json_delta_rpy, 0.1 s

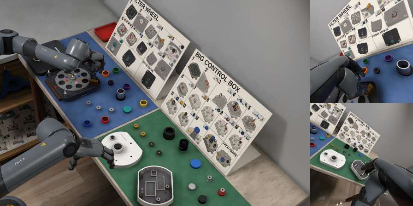R 465 -317 1073, 0 0 -100, 100 0 0, 96, tips 17 -13 122, 29 106 123, 6 107 125, -18 107 121. L 628 231 943, 0 0 -100, -71 -70 0, 22, tips 17 -28 124, 25 -66 125, 6 -66 124, -13 -40 66. Base. Camera 291 -1117 2180, 30 64 -71, 93 -35 8

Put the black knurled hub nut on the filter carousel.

{"left": {"position": {"x": 2.6, "y": -0.2, "z": 1.7}, "rotation": {"roll": 0.1, "pitch": 0.1, "yaw": -4.0}, "grip": 0.26, "index": {"index_x": 0.1, "index_y": -1.1, "index_z": 0.0}}}
